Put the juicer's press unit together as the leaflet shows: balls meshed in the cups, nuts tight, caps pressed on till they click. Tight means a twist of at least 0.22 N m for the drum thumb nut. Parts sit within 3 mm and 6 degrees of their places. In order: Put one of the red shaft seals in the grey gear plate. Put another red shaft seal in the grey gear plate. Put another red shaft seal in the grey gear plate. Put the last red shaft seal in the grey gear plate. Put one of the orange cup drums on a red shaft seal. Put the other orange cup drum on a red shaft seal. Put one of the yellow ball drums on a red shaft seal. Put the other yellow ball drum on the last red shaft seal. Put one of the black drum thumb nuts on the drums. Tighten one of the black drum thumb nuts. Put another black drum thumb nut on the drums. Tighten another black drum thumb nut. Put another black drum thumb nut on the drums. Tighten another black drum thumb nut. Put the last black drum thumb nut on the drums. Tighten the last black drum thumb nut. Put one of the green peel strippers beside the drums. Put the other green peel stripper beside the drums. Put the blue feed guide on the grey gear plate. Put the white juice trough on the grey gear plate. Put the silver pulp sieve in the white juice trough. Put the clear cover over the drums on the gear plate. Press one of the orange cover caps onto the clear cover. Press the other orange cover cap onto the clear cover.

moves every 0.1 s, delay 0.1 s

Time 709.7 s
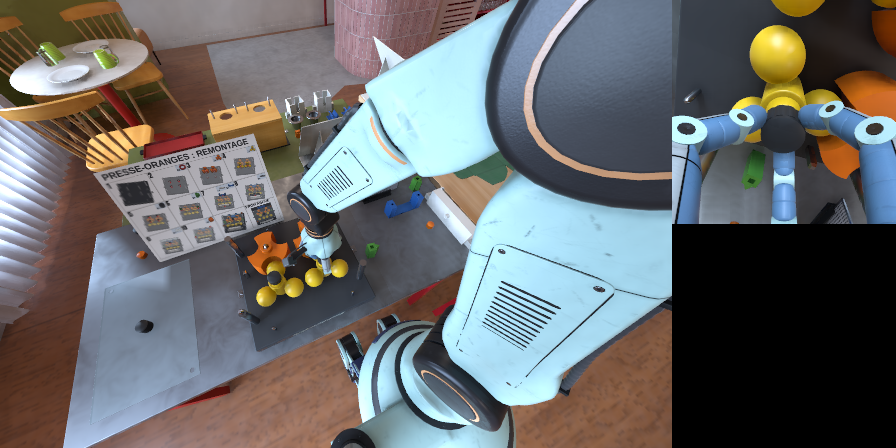C558 R492640311500600500484500599028t500477646i519510645m481511645e533509275

R502501500500541500500
R502501500500541500500
R501501500500541500500
R501501500500541499500
R501501500500541499500
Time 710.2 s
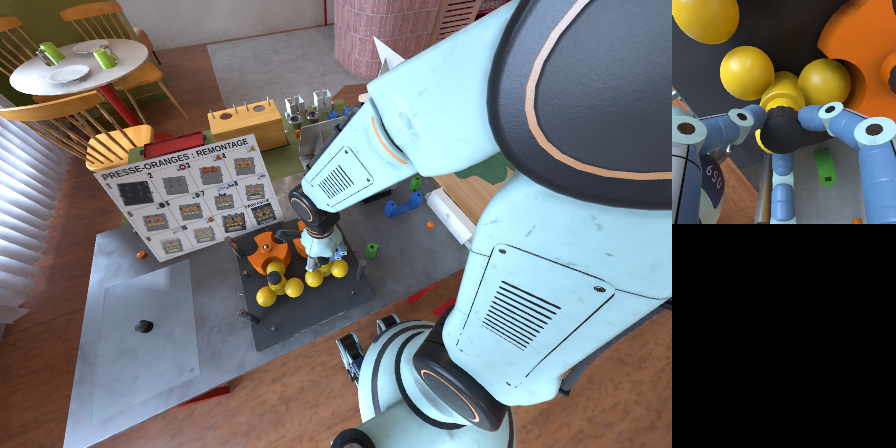C558 R493640311500600500558500581028t500477646i519510645m480510645e533509275

R501501500500541500500
R501500500500540500500
R501501500500541500500
R501501500500542500500i492497497m509496497
R500500500500540500500
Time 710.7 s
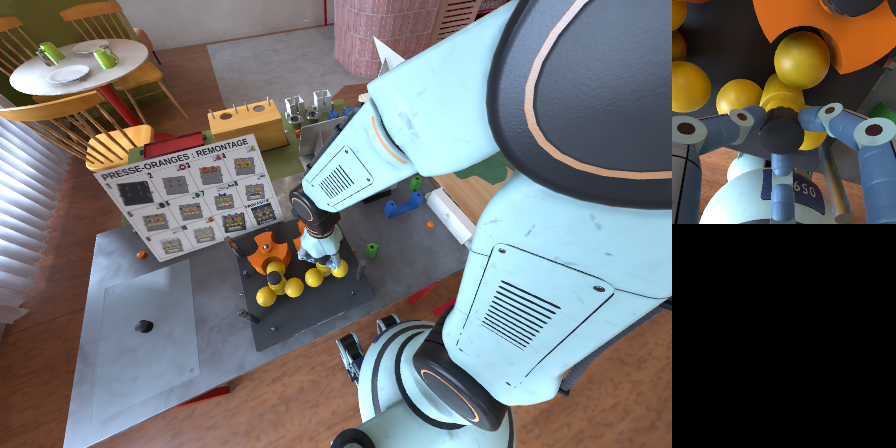C558 R493640311500600499599500517028t500477646i518510645m480510645e533509275

R500501500500535499500
R500501500500530499500
R500501500500523500500
R500501500500515500500
R500500500500507500500
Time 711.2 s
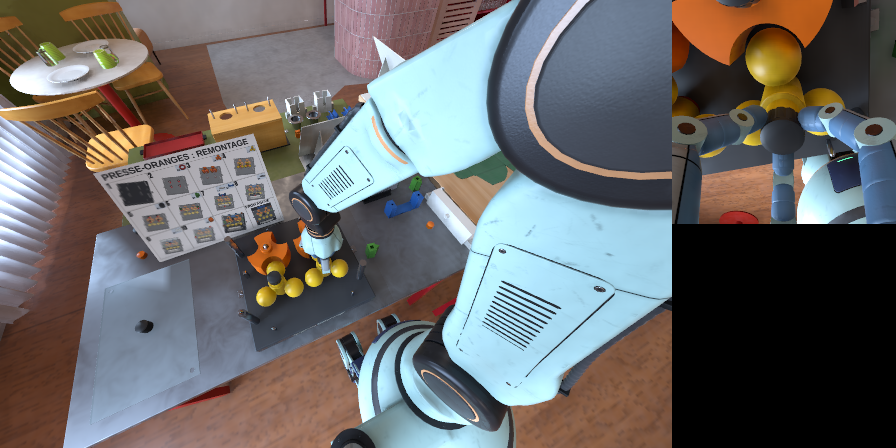C558 R493640311500600499593500462028t500477646i518510645m480511646e533509275

hold
Rt500505498i494497497m508496497
Rt500503499i495498498m506497498
R500500500t500502499i497499499m504498499
Rt500501500i499500500m501500500
Rt500498500i501501500m499501500
Rt500496500i503502500m497502500
Rt500494500i506503500m495503500
Ri506504500m495503500
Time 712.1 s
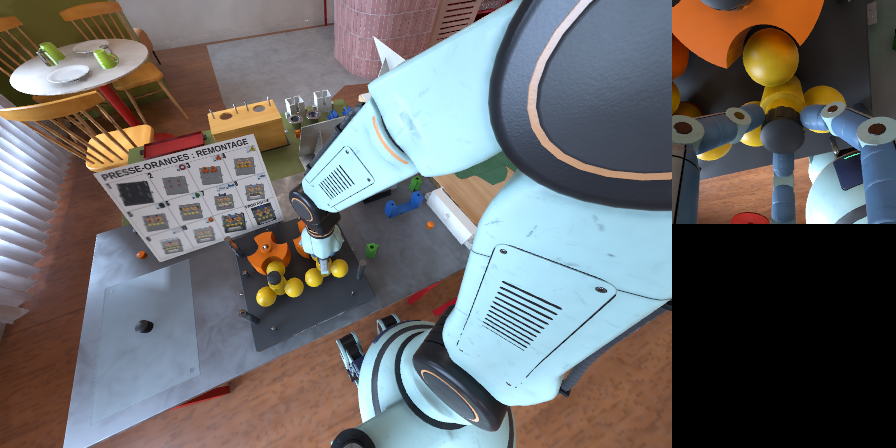C558 R493640311500600499591500459034t500474646i521512646m478512646e533509275

Ri505503501
hold
Rt500499501
hold
R500499500500497500500
R500499500500489500500
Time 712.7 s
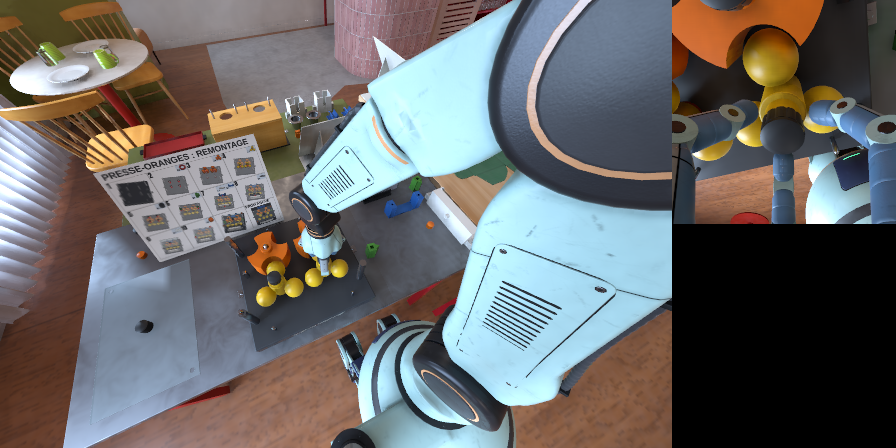C558 R493640311500600499591500459045t500469647i526515646m473515646e533509275

R500500500500479500500
R500500500500469500500
R500500500500461500500
R500500500500455500500
R500500500500450500500
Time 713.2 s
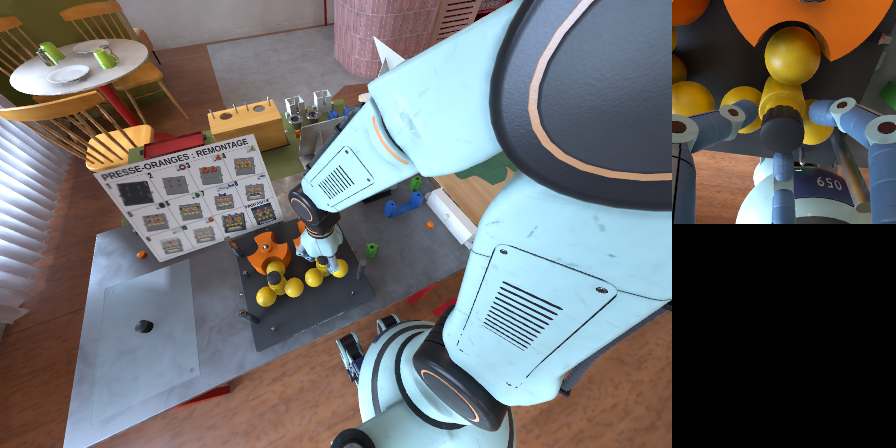C558 R493639311500600500599500513045t500469647i526515646m473515646e533509275

R500500500500448500500
R500500500500448500500
R500500500500448500500
R500500500500448500500
R500500500499448500500
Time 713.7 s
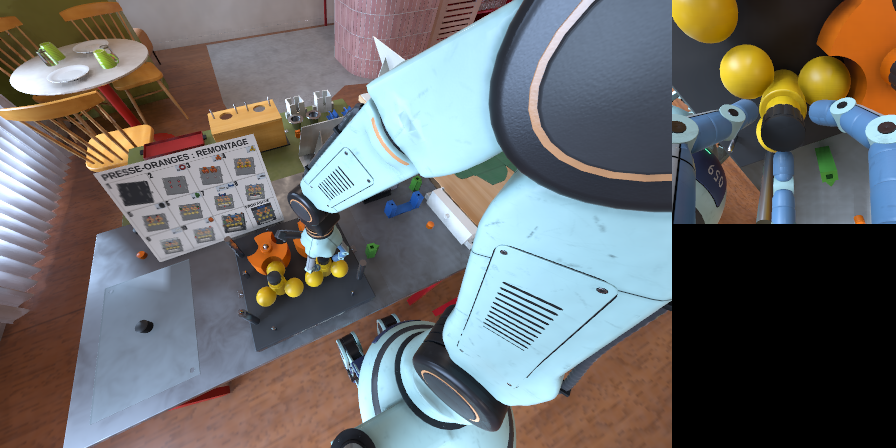C558 R493639311501600500543500590045t500469647i526515646m473515646e533509275

R500500501499449500500
R500500501500448500500
R500500500500447500500
R500500500500448500500
R500500500500448500500
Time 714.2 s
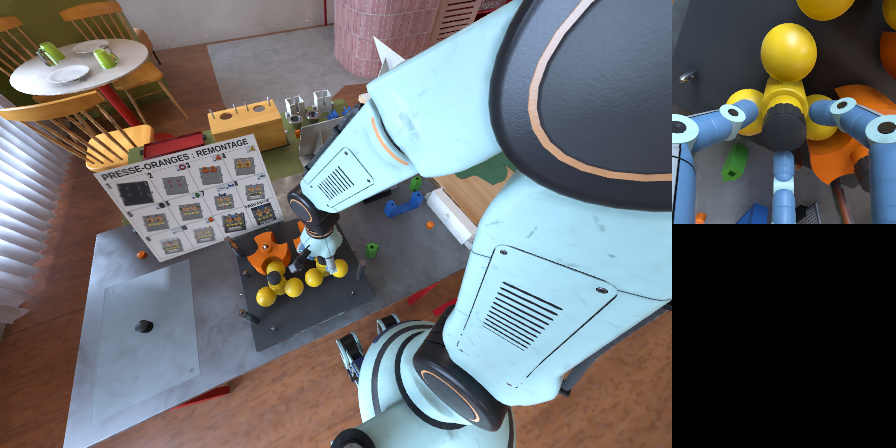C558 R493639311501600500448500586045t500469647i526515646m473515646e533509275

R500500500500448500500
R500500499500447500500
R500500499500449500500
R500500500500447500500
R500500501500447500500
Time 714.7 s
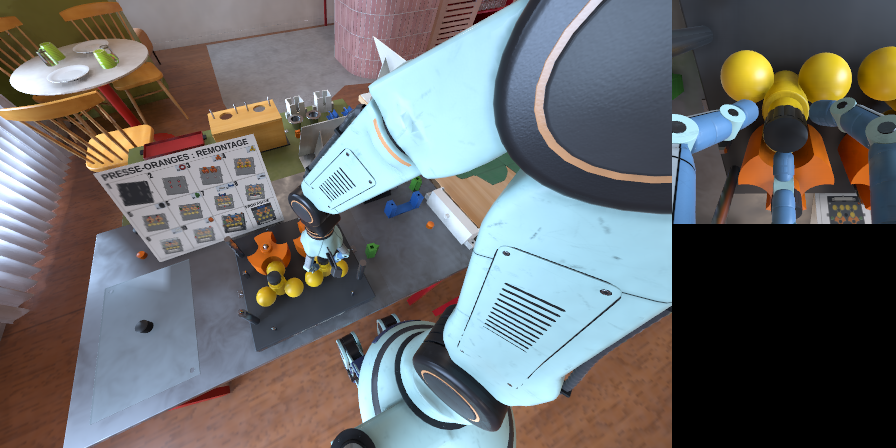C558 R493639311500600501400500504045t500469647i526515646m473515646e534509275

R500500501500447499500
R500500500500449499500
R500500499500449500500
R500500500500448500500
R500500500500447500500
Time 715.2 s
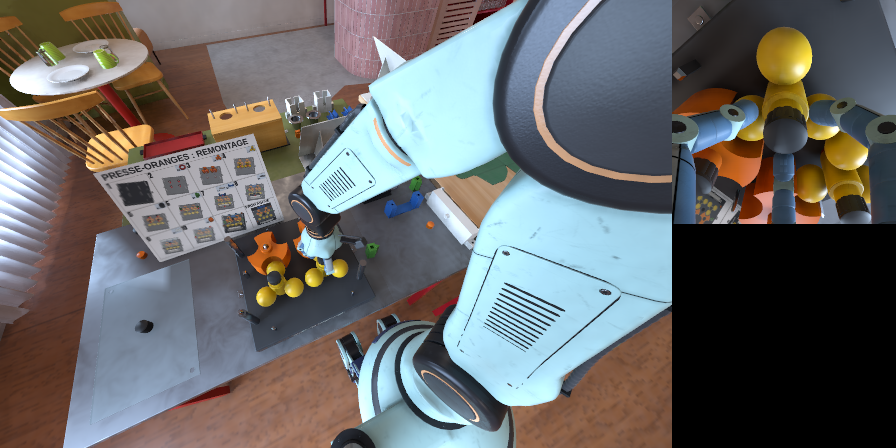C558 R493639311500600500442500418045t500469647i526515646m473515646e534509275

R500500500500448500500
R500500500500449500500
R500500500500454500500
R500500500500462500500
R500500500500470500500
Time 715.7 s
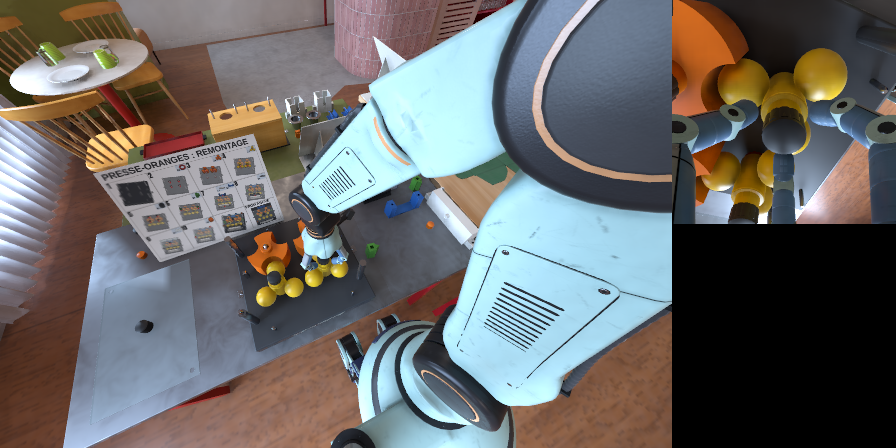C558 R493639311500600500530500405045t500469647i526515646m473515646e534509275

R501500500500480500500
R501500500500490500500
R500500500
hold
Rt500506499i496498500m504498500
hold
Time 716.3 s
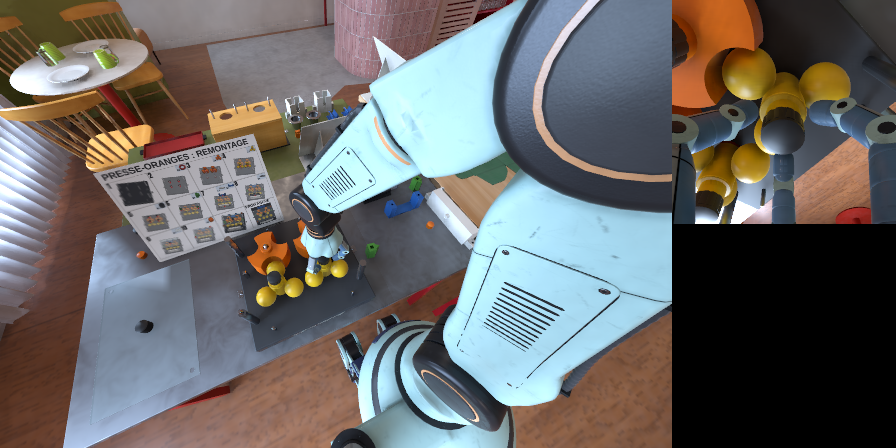C558 R493639311500600500553500415045t500469647i526515646m473515646e534509275

Rt500506500i496498500
Rt500504500i496498500m504498500
Rt500501500i498499500m502499500
Rt500504498i494496498m506497498
Rt500506498i493495497m507496497
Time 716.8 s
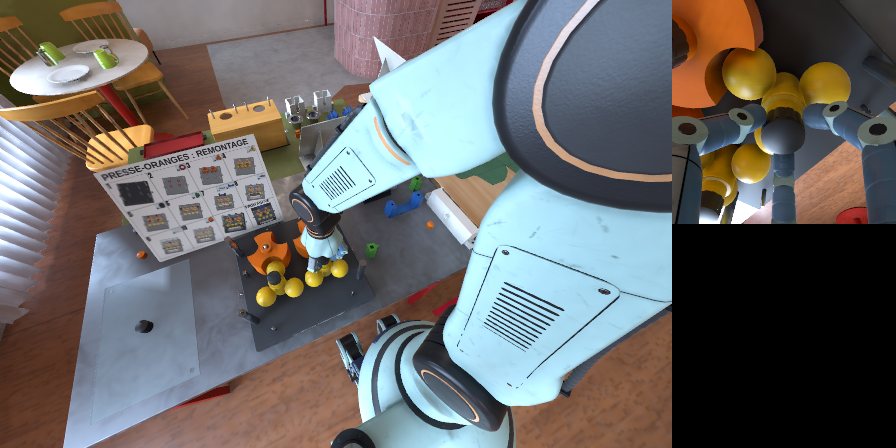C558 R493639311500600500553500415033t500476647i521512647m478513646e534509275

Rt500503499i497498498m504498498
Rt500503499i497498499m505497499
Rt500504498i496498498m506496498
Ri495497498
hold
Rm506496497
R500500500500503500500
R500500500500509500500i495498498
R500500500500516500500t500505499
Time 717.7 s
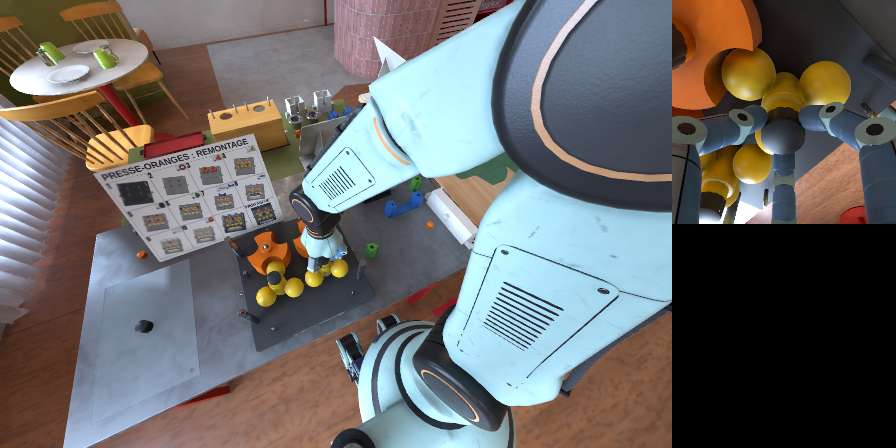C558 R493640311500600500550500413030t500477646i519510645m480512646e533509275

R500501500500524500500
R500501500500531500500
R500501500500536500500
R500501500500539500500t500505498i493497497m507494497
R500501500500541500500t500506498i492496497m508493497
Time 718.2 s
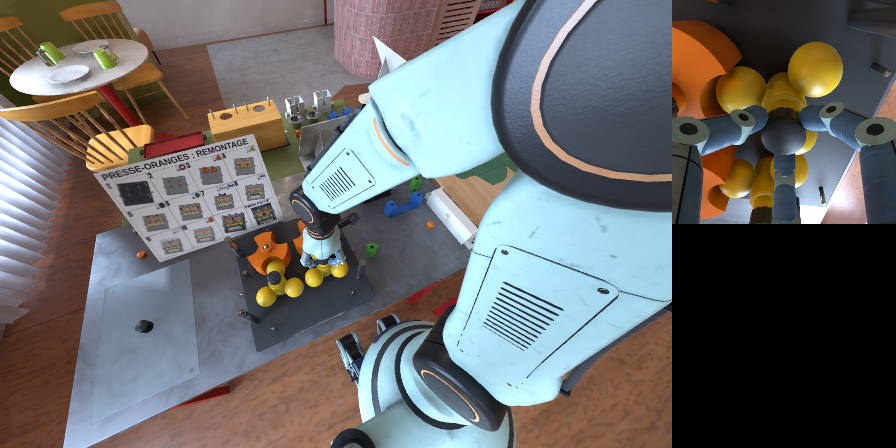C558 R493640311500600500497500400029t500478646i519511645m480512646e533509275

R500501501500541500500t500506497i491496496m508493496
R500501501500541500500
R500500501500541500500m508492496
R500500501500541500500
R500501501500541500500
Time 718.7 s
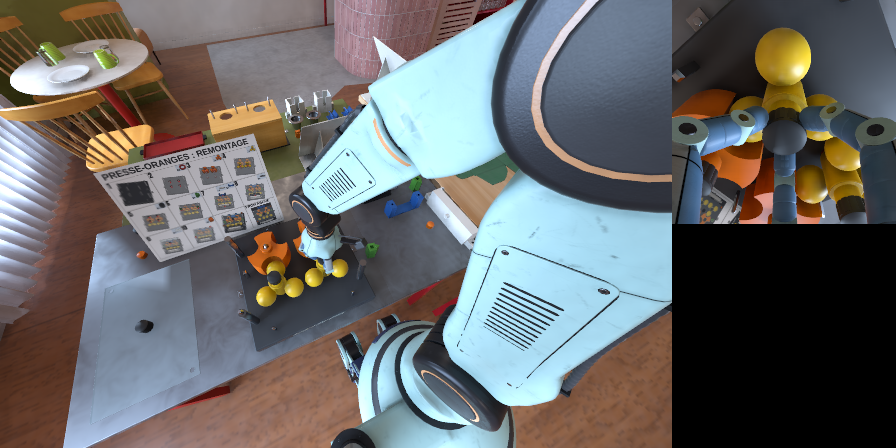C558 R493640311500600500428500430029t500478645i519511645m480512646e533509275

R500501501500541500500
R500501501500541500500
R500501501500541500500
R500501501500541500500
R500501501500541500500
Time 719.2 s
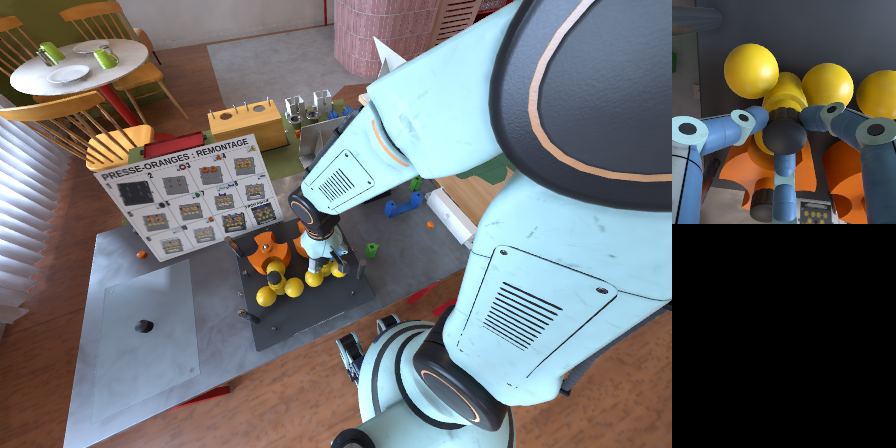C558 R493640311500600500400500501029t500478645i519511645m480512646e533509275

R501501501500541500500
R501500501500540500500
R501501501500540500500
R501501501500541500500
R501500501500541500500
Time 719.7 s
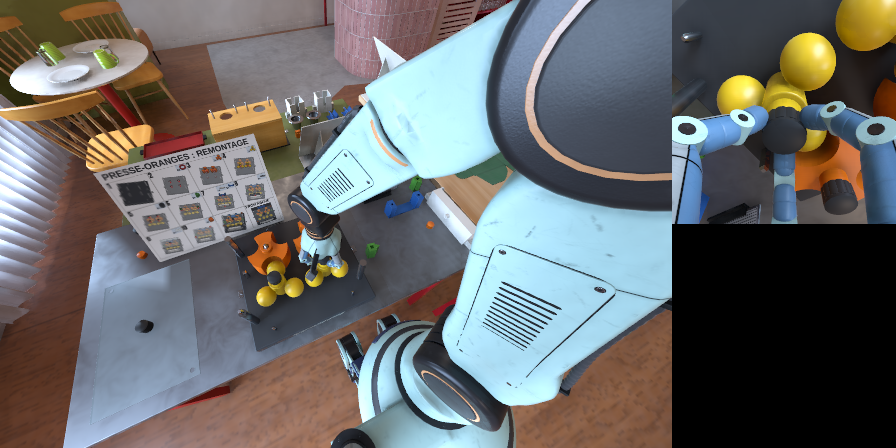C558 R493640311500600500429500571029t500478645i520511645m481512645e533509275

R501501501500542500500
R501501501500541500500
R501501501500541500500i490498496m506494497
R502501501500541500500
R502501500500542500500
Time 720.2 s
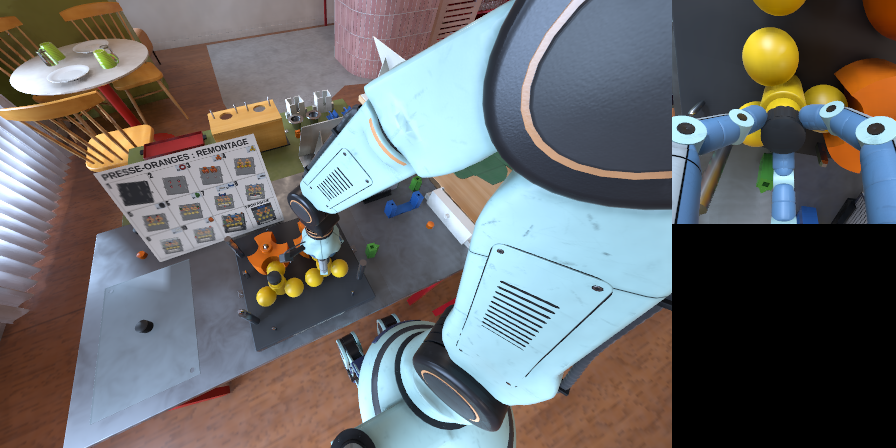C558 R493640311500600500499500600029t500477645i519510645m481511645e533509276

R501501500500541500500
R501501500500540500500
R502501500500541500500
R502500500500541500500
R501501500500541500500
